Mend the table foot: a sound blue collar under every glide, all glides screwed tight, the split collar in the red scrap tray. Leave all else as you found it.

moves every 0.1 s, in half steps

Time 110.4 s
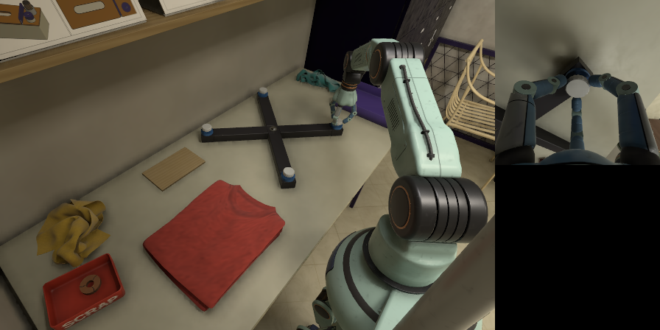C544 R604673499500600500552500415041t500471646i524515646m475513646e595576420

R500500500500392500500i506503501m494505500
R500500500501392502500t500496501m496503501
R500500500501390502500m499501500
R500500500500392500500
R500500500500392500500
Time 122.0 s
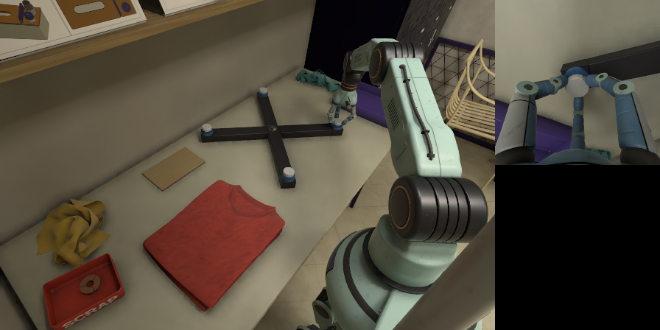C544 R604673499500600500422500562033t500474646i522510645m480514645e594576420

R502500499500510500500
hold
Ri479502492
hold
Rt500510496i486497495m510487494
R501502502500494500500t500503499i495500499m503495499
R501498502500484500500t500499500i501500500m499500500
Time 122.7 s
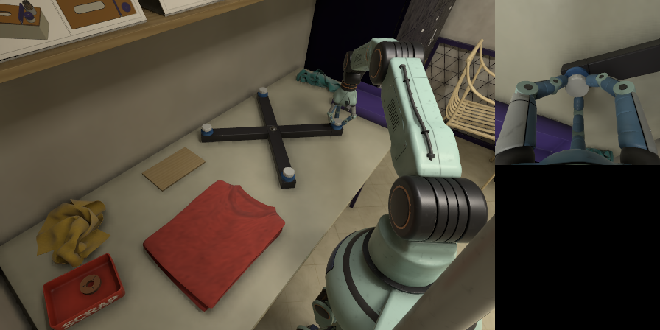C544 R604673499500600500422500563034t500474646i522510645m480514645e595576420

R502486499500488500500t500497500i502502500m497501500
R502470499t500500499i500500499m499500500
R499452498t500498500i502501500m498501500
R499438496t500493501i506505501m494503501
R499424488t500481501i517511501m483509501
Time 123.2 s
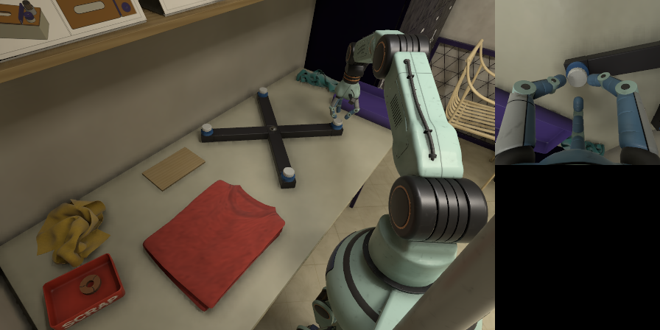C544 R604664499500600501418500557042t500470646i525513646m476516646e594570418

R499418481t500471501i526516501m474514501
R498428480t500473500i525515500m474513500
R498444482
R498472489
R499490496i503502500
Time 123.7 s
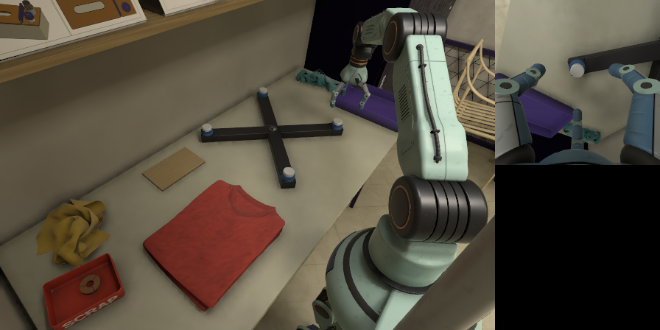C544 R604647494500600501418499557106t500438647i553530647m447530647e594558412

Rm499501500
hold
hold
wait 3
R500502500
hold
